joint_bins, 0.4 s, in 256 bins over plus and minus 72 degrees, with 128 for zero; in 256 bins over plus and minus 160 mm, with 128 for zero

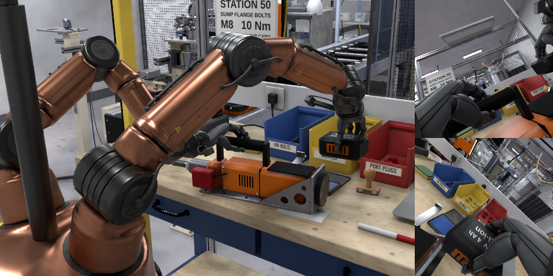R joints 1 44 -27 67 38 34 -44, 660 -318 185, 5 17 -98, 100 1 6, 70, tips 12 -2 105, 17 82 106, 3 79 105, -11 79 102. L joints 0 57 19 116 -5 -72 -10, 580 -57 154, 66 -48 -57, -69 -11 -71, 23, tips 13 -23 104, 17 -59 105, 3 -58 105, -10 -55 102. Torso joints 179. Camera -472 -811 619, 72 61 -33, 63 -77 -4

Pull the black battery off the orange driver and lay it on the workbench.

141 143 132 113 132 126 127 173 128 128 128 128 128 128 128 128 128 128 128 128 128 128 128 128 128 128 128 27 128 128 128 128 128 128 128 128 128 128 128 128 128
